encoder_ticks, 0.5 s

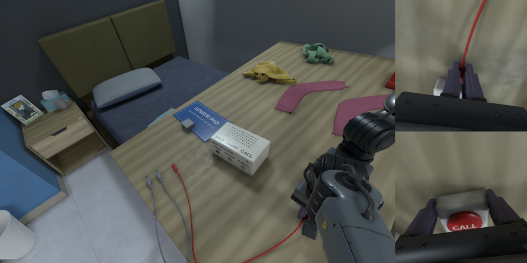R joints -26 22 -62 99 18 -54 -30, 51 -14 25, 5 20 -98, -97 24 0, 85. L joints -5 34 -77 103 -7 -68 -19, 79 94 26, 0 0 -100, 97 -25 0, 11. Torso joints 630. Base. Camera 147 359 559, 50 -51 -70, -80 -58 -15
1749,2297,1347,3173,2252,1429,1707,85,1990,2440,1175,3222,1966,1271,1836,11,630,0,0,2048

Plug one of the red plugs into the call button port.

1748,2297,1349,3174,2249,1431,1708,75,1998,2420,1157,3211,1980,1262,1835,0,630,0,0,2048
